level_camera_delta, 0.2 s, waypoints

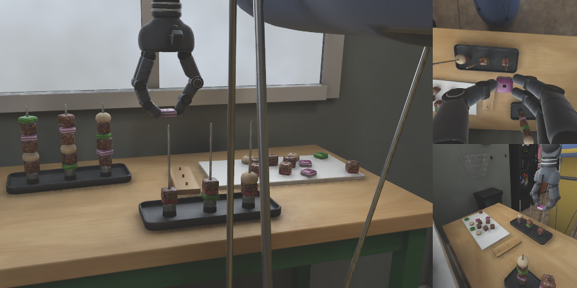R -98 175 944, 0 100 0, -95 0 -30, 29, tips 0 -27 176, 15 25 178, -15 25 178. Camera 414, 0 26 97, 100 -2 0

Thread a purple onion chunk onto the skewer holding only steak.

R499501497499501500485t500508498i500495498m500495498
